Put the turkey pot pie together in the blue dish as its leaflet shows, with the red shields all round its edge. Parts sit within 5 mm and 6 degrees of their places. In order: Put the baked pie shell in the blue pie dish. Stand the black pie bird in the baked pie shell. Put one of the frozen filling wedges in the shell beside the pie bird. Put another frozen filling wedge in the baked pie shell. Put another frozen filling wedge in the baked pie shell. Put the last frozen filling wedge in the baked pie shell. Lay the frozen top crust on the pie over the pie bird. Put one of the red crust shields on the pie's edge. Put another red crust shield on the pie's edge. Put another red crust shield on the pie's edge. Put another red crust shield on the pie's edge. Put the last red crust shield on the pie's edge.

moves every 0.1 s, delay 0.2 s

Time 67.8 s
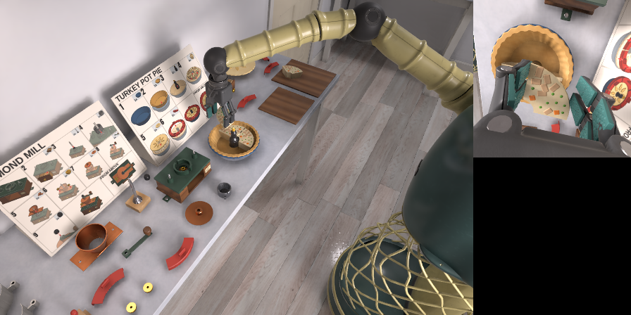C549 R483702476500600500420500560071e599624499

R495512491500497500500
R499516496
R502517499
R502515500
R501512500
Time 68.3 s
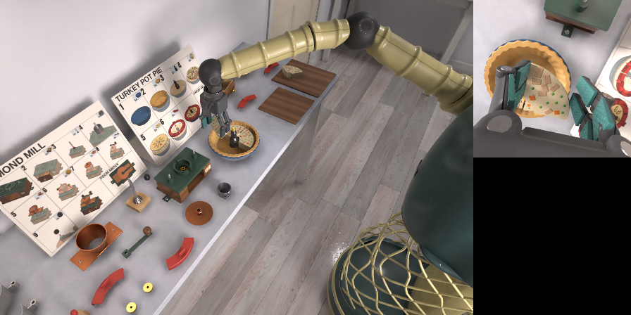C549 R481709471500600500417500556071e596629497

R501506499
hold
hold
R500499500
hold
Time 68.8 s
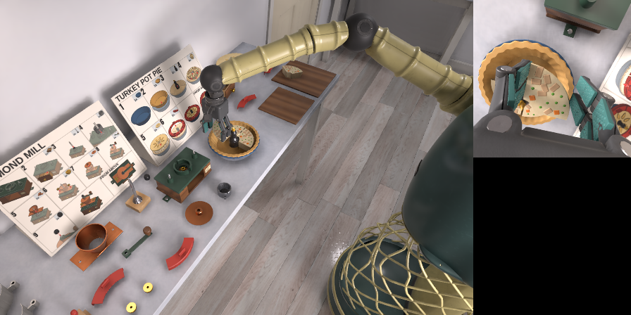C549 R481713471500600500417500556071e596630497

hold
R501500500
hold
hold
R500499500
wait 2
R500504500
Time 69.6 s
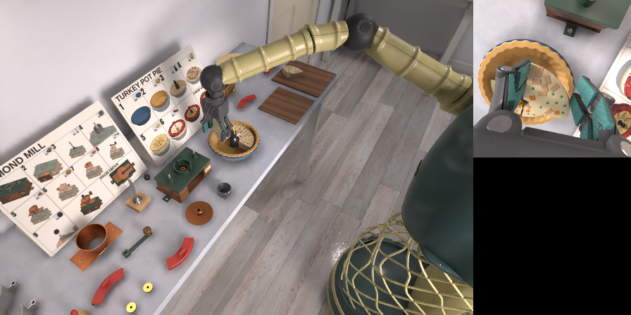C549 R481713471500600500417500556071e596630497

R500508500
R500511500
R501512499e498506504
R501512499
R500511499500501500500
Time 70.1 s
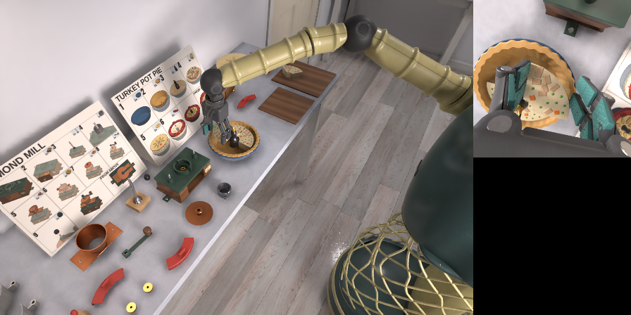C549 R481718471500600500417500556071e595632498

R500510499
R501509499
R501507500
R500504500
R500501500
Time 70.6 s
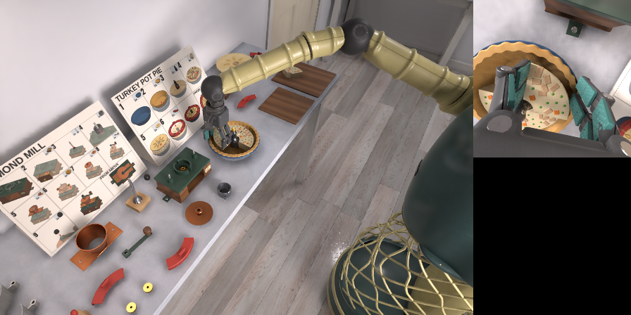C549 R481723471500600500418500557071e594634498

R500500500
hold
hold
R500500500500500500515
hold
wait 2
